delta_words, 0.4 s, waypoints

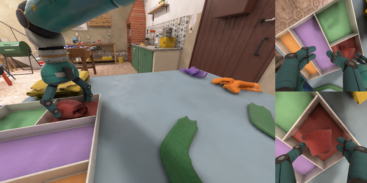R -219 201 273, 0 100 -1, 46 1 89, 84, tips 0 -51 145, 12 50 147, -12 50 147. L -311 100 151, 0 100 0, 27 0 96, 27, tips 0 23 146, 12 -22 147, -12 -22 147. Base. Head -14 29. Camera 243, 0 48 88, 100 0 0

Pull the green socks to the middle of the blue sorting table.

R right 10 up 66 near 1 tipaway 0 open 8t500496500i500504500m500504500 L right 0t500500500i500500500m500500500 B500500500
